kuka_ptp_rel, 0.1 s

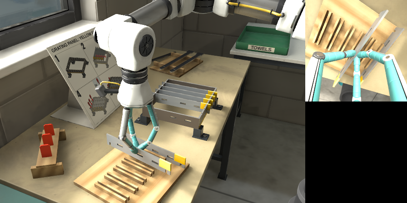R joints 105 5 -101 86 -80 81 -4, 469 146 79, 0 0 -100, -12 -99 0, 0, tips 0 -7 198, 1 4 198, -3 4 197. Torso joints 278. Base. Camera 160 676 569, 39 -78 -49, -90 -45 0

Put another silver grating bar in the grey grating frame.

PTP_REL {A1 1.02, A2 1.49, A3 0.84, A4 1.16, A5 0.75, A6 0.99, A7 -0.50}
GRIP(52.0)
